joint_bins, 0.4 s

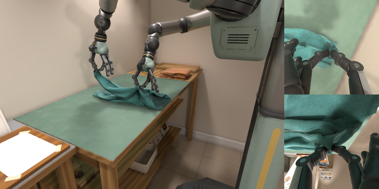R joints 78 32 -92 112 -52 -6 -22, 448 54 931, 0 56 -83, -99 -8 -6, 0, tips 0 -13 145, 23 87 141, 0 4 147, -23 78 145. L joints 106 8 -118 66 -70 12 -20, 688 92 1003, 21 8 -97, 96 19 23, 0, tips 0 6 145, 23 -78 145, 0 -10 147, -23 -78 145. Torso joints 769. Base. Camera 36 769 1207, 46 -81 -36, -87 -49 -1

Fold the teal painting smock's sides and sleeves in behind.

118 150 130 134 139 134 121 0 128 128 128 128 128 128 128 128 128 128 128 128 116 115 131 106 143 133 118 0 128 128 128 128 128 128 128 128 128 128 128 128 128 128 128 128
